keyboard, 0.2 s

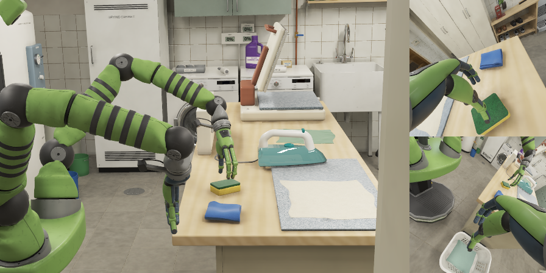R -95 592 1393, 0 100 -9, -8 9 99, 50, tips 15 8 146, 23 73 144, 6 73 144. L 54 661 2002, 1 100 -10, -34 10 94, 82, tips 15 7 143, 23 -90 144, 6 -90 144. Camera 1621, -1 25 97, 100 3 0

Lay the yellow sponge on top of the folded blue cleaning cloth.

L> f11 w16 i3 q5
